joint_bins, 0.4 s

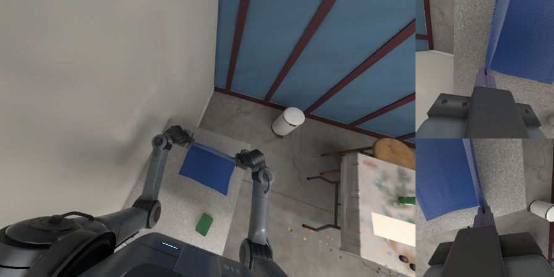R joints -2 -7 -3 98 -39 -86 -41, 432 -100 258, 15 17 -97, 98 -13 13, 4. L joints 1 -5 11 96 -52 -81 -54, 462 192 258, 23 -17 -96, -97 7 -25, 4. Torso joints 786. Base. Head 17 69. Camera 214 16 1053, 35 10 -93, 29 -96 0

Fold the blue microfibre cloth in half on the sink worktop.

72 166 93 178 159 172 141 0 67 130 132 178 132 164 122 1 128 128 128 128 128 128
